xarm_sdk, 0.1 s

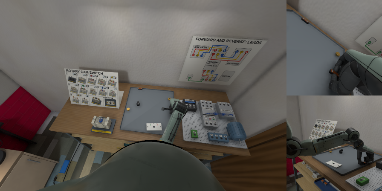R 641 -105 -12, 0 0 -100, 100 2 0, 0, tips 22 42 129, 25 70 131, 8 52 90, -14 49 80. Base. Camera 103 15 833, 60 13 -79, 21 -98 0
arm.set_servo_cartesian([641.4, -105.5, -11.6, 179.9, 0.2, 91.2])
arm.set_gripper_position(1)
arm.move_thumb(22.4, 42.0, 128.5)
arm.move_index(24.8, 69.9, 130.9)
arm.move_middle(7.9, 52.4, 89.6)
arm.move_ring(-13.5, 48.5, 79.6)
base.move(0.0, 0.0, 0.0)

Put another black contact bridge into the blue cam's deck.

arm.set_servo_cartesian([641.4, -105.4, -11.7, 179.9, 0.2, 91.2])
arm.move_thumb(22.4, 41.0, 128.5)
arm.move_index(24.8, 68.9, 129.9)
arm.move_middle(7.9, 52.4, 90.4)
arm.move_ring(-13.5, 49.2, 79.7)
